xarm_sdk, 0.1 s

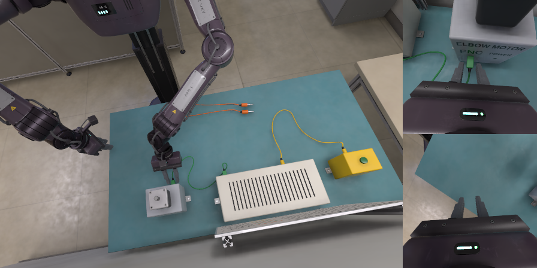R 456 -195 143, -16 20 -97, 77 64 0, 27. L 629 39 53, 63 0 -77, -1 -100 0, 29. Base. Camera 789 204 873, -38 -2 -92, 16 98 -9
right.set_servo_cartesian([456.3, -194.8, 143.2, 179.8, -15.0, 130.1])
right.set_gripper_position(208)
left.set_servo_cartesian([628.5, 38.8, 52.7, -179.7, -39.4, -0.6])
left.set_gripper_position(223)
base.move(0.0, 0.0, 0.0)

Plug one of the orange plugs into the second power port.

right.set_servo_cartesian([456.6, -195.0, 143.1, 179.8, -15.0, 130.1])
left.set_servo_cartesian([622.2, 39.9, 73.6, -179.7, -39.6, -0.4])
left.set_gripper_position(246)
base.move(0.2, 0.0, 0.0)
